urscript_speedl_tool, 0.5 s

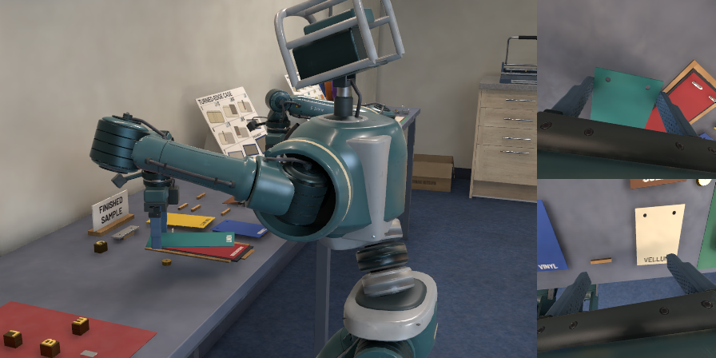R 30 441 1683, 2 100 0, 26 0 97, 109. L -244 482 1288, -1 100 -1, -4 1 100, 89. Base. Camera 557, 0 26 97, 100 0 0

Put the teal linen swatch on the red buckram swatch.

speedl(in_tool([0.000, 0.000, 0.000, 0.00, 0.00, 0.00]), a=5) # right
rq_move(3) # right
speedl(in_tool([-0.021, 0.223, 0.027, -0.01, -0.01, 0.69]), a=5) # left
rq_move(77) # left
set_base([0.000, 0.000, 0.000])
